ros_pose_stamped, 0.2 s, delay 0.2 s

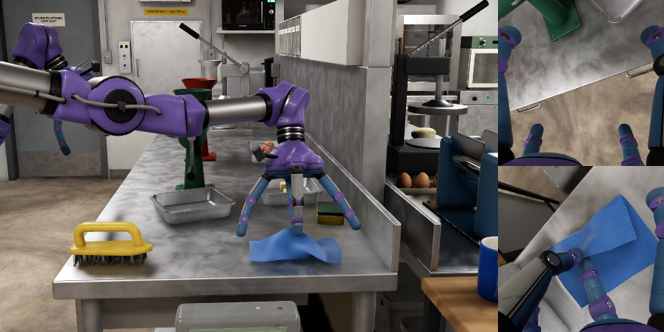R 715 -489 940, -25 -33 -91, 61 67 -41, 0, tips 0 -9 181, 115 0 177, 0 7 183, -122 0 175. L 629 153 1092, 46 -23 -85, -37 -93 5, 195, tips 0 110 179, 110 0 179, 0 -110 179, -110 0 179. Camera -88 -1166 1308, 68 70 -22, 71 -70 0
right_pose: {position: {x: 0.7151, y: -0.4886, z: 0.9395}, orientation: {x: -0.350, y: -0.913, z: 0.203, w: 0.060}}
right_gripper: {position: 0.0000}
right_thumb: {thumb_x: 0.0000, thumb_y: -0.0085, thumb_z: 0.1808}
right_index: {index_x: 0.1155, index_y: 0.0000, index_z: 0.1770}
right_middle: {middle_x: -0.0004, middle_y: 0.0074, middle_z: 0.1827}
right_ring: {ring_x: -0.1223, ring_y: 0.0000, ring_z: 0.1747}
left_pose: {position: {x: 0.6292, y: 0.1527, z: 1.0915}, orientation: {x: 0.947, y: -0.174, z: 0.259, w: 0.074}}
left_gripper: {position: 0.1954}
left_thumb: {thumb_x: 0.0000, thumb_y: 0.1097, thumb_z: 0.1788}
left_index: {index_x: 0.1098, index_y: 0.0000, index_z: 0.1788}
left_middle: {middle_x: 0.0001, middle_y: -0.1098, middle_z: 0.1788}
left_ring: {ring_x: -0.1098, ring_y: 0.0000, ring_z: 0.1788}

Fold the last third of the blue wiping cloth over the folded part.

right_pose: {position: {x: 0.7154, y: -0.4885, z: 0.9392}, orientation: {x: -0.350, y: -0.913, z: 0.203, w: 0.060}}
right_gripper: {position: 0.0002}
right_thumb: {thumb_x: 0.0000, thumb_y: 0.0063, thumb_z: 0.1724}
right_index: {index_x: 0.1157, index_y: 0.0000, index_z: 0.1771}
right_middle: {middle_x: -0.0005, middle_y: -0.0152, middle_z: 0.1711}
right_ring: {ring_x: -0.1220, ring_y: 0.0000, ring_z: 0.1749}
left_pose: {position: {x: 0.6293, y: 0.1527, z: 1.0915}, orientation: {x: 0.947, y: -0.174, z: 0.259, w: 0.074}}
